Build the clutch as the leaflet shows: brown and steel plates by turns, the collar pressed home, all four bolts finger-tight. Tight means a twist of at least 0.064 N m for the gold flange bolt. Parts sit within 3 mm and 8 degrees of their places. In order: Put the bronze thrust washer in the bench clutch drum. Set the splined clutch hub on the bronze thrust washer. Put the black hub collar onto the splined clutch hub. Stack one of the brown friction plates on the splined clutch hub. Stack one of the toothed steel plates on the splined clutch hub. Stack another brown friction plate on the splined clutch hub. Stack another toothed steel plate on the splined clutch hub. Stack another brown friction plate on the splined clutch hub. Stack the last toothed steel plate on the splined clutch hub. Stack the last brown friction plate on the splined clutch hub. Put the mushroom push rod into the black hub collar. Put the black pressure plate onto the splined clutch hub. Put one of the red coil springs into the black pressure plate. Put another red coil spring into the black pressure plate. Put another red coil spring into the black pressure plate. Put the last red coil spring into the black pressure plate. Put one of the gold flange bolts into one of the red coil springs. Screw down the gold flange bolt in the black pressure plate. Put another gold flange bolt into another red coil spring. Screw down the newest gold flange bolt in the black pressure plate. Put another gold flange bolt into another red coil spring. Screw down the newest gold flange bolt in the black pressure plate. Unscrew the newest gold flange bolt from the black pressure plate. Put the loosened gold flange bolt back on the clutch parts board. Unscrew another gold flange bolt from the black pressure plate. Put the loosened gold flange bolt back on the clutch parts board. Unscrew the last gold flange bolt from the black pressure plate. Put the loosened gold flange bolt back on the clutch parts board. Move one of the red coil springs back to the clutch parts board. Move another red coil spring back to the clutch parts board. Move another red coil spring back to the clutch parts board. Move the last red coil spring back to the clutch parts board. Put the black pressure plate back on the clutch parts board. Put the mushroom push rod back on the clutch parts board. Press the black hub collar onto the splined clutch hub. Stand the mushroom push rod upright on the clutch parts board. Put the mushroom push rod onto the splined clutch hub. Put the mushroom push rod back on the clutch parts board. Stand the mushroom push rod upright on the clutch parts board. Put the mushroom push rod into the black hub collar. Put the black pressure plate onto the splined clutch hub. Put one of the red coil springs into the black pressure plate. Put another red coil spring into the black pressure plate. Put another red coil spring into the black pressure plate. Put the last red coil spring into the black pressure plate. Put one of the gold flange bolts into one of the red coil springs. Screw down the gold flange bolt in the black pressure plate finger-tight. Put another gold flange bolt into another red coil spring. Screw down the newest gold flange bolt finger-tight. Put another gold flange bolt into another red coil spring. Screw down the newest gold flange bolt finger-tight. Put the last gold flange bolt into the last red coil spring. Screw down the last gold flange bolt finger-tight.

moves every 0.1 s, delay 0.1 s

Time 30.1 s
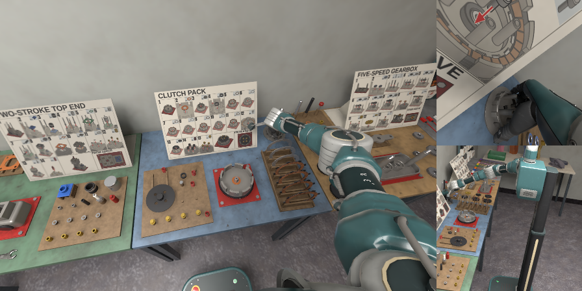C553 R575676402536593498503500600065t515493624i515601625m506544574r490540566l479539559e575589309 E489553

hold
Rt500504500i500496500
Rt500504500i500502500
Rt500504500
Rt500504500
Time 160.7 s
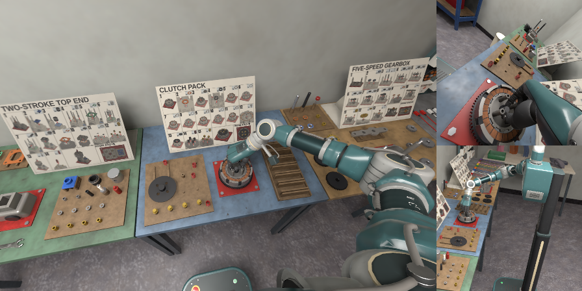C553 R521663343500600501401500484005t515532625i516560626m506545565r490541558l478541553e596590293 E489553

R500479499t500495500i499506500m500500501r500500501l500500501
R499476499m500500502r500500502l501498503
R499483499m500498505
Rr500500502l501499503
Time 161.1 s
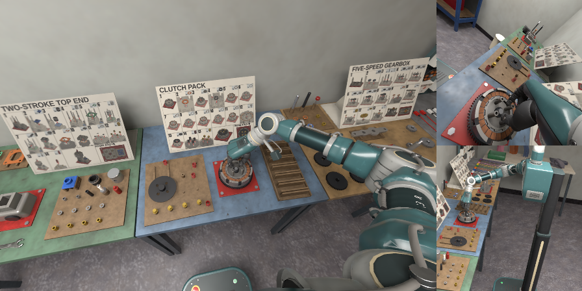C553 R521654344500600501401500484012t515528625i515566626m507545567r490541560l479540555e598586293 E489553

Rm500500503r500500502l500499502
Rm500500502r500500502l500500502
R496498498i500500499m500500502r500500502l500500502
R481492495t500494499i500506499m500500502r500500502
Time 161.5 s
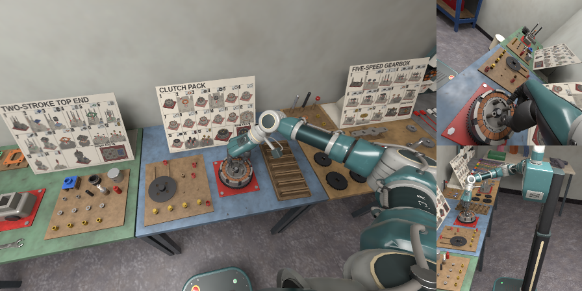C553 R521654344500600501401500484013t515527625i515567626m507543571r490541562l478539557e598586293 E489553

R464487491500498500500t500493500i500507500m500500502r500500502l501500502
R452492488m500500502
R447501487500498500500i500502500r500499501l500500501e473509518
R445505487500498500500r500499501
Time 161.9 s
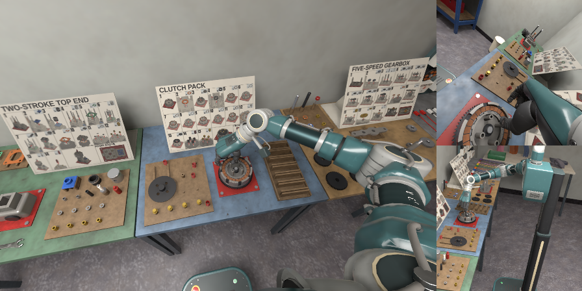C553 R505651340500600500402500482022t515521625i515573626m507543573r490541565l479539559e589589299 E489553

R446505487500498500500
R446506486500498500500
R446505486501498500500
R445505486501498500500
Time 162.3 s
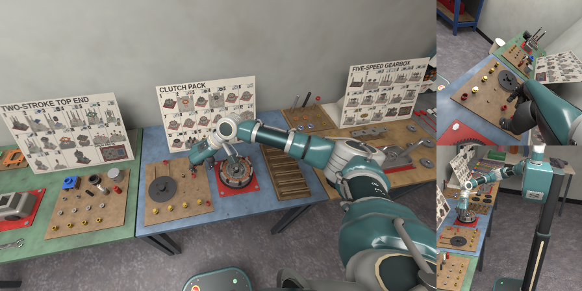C553 R482653335500600500402500479023t515520625i515573625m507543574r490540566l478539560e573595306 E489553

R445506487500498501500e457507511
R446506487500498501500
R448507487501498500500
R454512488501498500500
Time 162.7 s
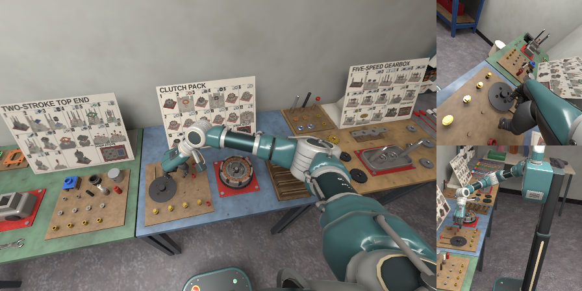C553 R459656330500600500403500476023t515520625i515573625m507543574r490540566l478539560e554598310 E489553

R464516491500498500500
R480511494
hold
hold
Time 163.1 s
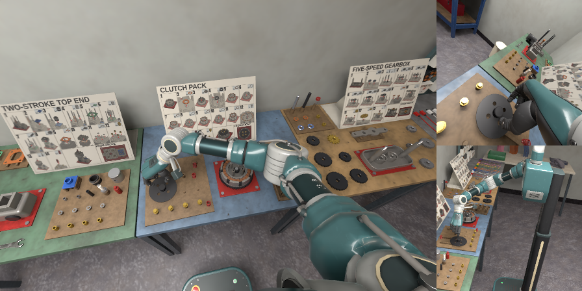C553 R447661328500600499404500473023t515520625i515573625m507543574r490540566l478539560e545600310 E489553

R501500499
hold
hold
R499500499
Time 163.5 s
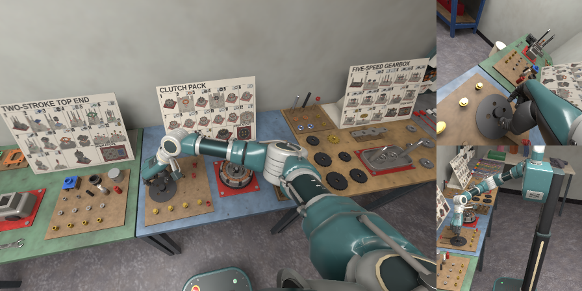C553 R447661328500600500404500474023t515520625i515573625m507543574r490540566l478539560e545601310 E489553

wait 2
R499513498502500500500
R500525497504501501500
R500525497
R500516499
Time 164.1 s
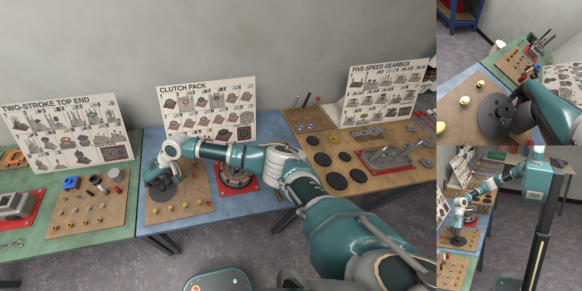C553 R447668327499600503403500474023t515520625i515573625m507543574r490540566l478539560e544604307 E489553

R499508499
hold
hold
hold
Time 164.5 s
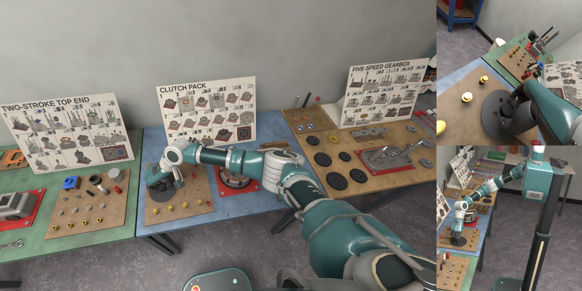C553 R447671327499600503403500474023t515520625i515573625m507543574r490540566l478539560e544605307 E489553

hold
Rt500505500i500497500
Rt500507500i500495500
Ri500495500
Rt500506500i500495500
Rt500500499i500495500
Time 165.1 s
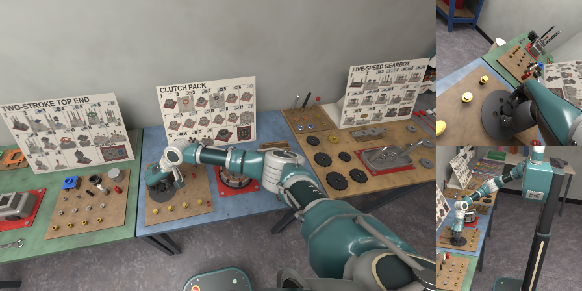C553 R447671327499600503403500474015t515526625i515569625m507543574r490540566l478539560e544605307 E489553

Ri500495500
Rt500505499i500497499
Rt501512498i501494498m500501498r500500498l501501498
Rt502516496i502490497m500500497r500500497
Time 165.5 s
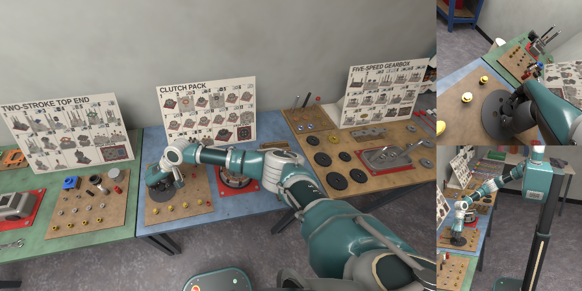C553 R447671327499600503403500474013t515527624i515566625m507543574r490540566l478539560e544605307 E489553

Ri502488496m500500497r500500497l501501497
R499498499t501513497m500500497r500500497
R500490499m500500497r500500497l500500498
R502480499m500500497r500500497l500500498
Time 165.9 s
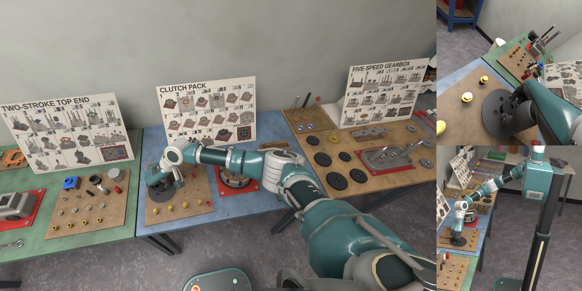C553 R447671327499600503403500474011t515529624i515566625m507543570r490540562l479540557e544605307 E489553

R512472502m500500497r500500497l500500498e516486510
R524468505500501500500
R536471507m500500497r500501497l500501498
R542477508499502499500
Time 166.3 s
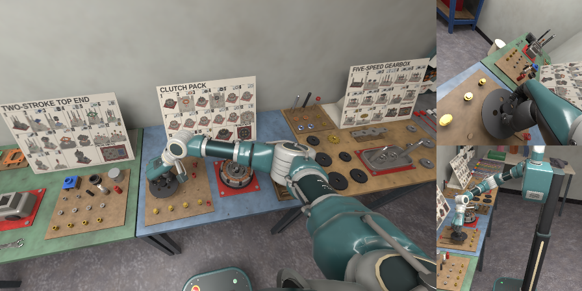C553 R454659329499600504403500475011t515529624i515566625m507544566r490540559l479540554e556598310 E489553

R545482509499502499500
R546484510499502500500m500501498r500501499l500501498
R547486510
R547488510499501499500
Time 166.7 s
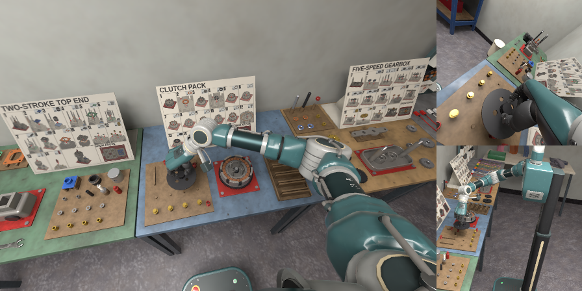C553 R474651333499600503402500478011t515529624i515566625m507544563r490542557l478541552e573594307 E489553

R547491510499502499500r500501499e535486490
R548494510499502500500e534486488
R548497510499502500500
R548499510499502499500
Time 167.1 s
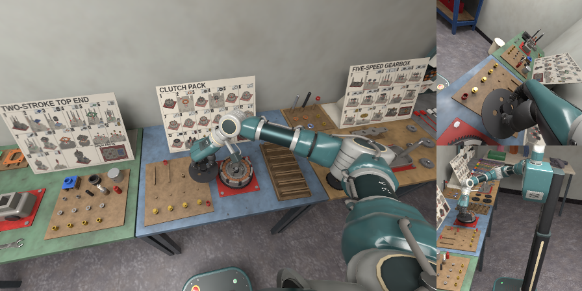C553 R495648338499600502402499480011t515529624i515566625m507545563r490542556l478542551e588588301 E489553

R548502510499502499500
R545505510
R538509508499501500500
R528509505
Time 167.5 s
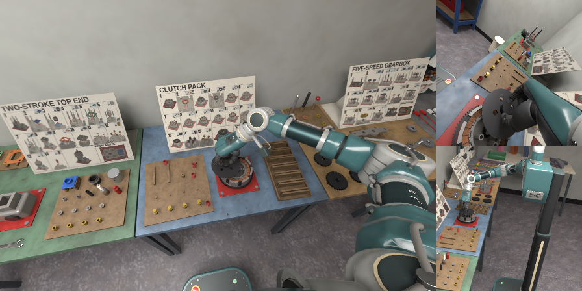C553 R513649342500600501402500483011t515529624i515566625m507545563r490542556l478542551e596586296 E489553

R515505502
hold
R499499499
hold
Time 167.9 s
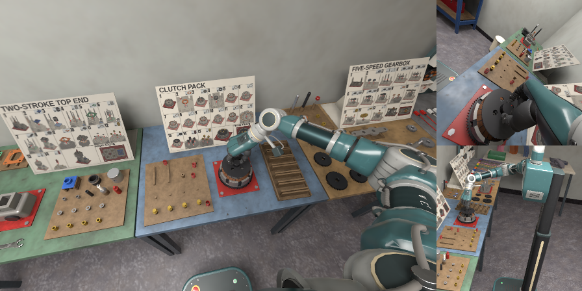C553 R521652343499600500401499483011t515529624i515566625m507545563r490542556l478542551e598586293 E489553

R499500499
R499501500501498499500
R500503500501497498500
R500504500501497498500
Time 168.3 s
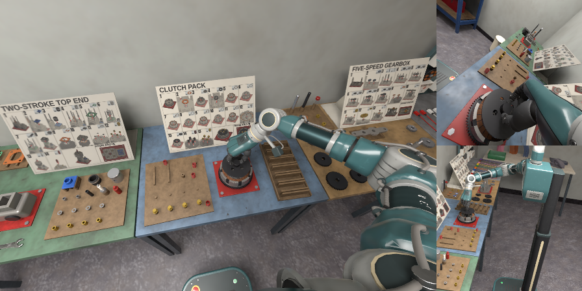C553 R521652343500600501402500482011t515529624i515566625m507545563r490542556l478542551e598586293 E489553

R500504499501498499500
R500504499
R500505498
R499505498
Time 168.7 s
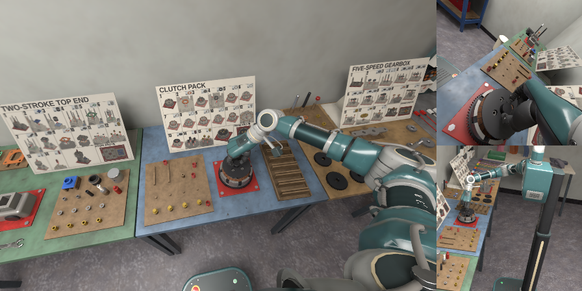C553 R521654344501600502402502479011t515529624i515566625m507545563r490542556l478542551e597587293 E489553

R499504499
R499504499
R499504499
R499504498
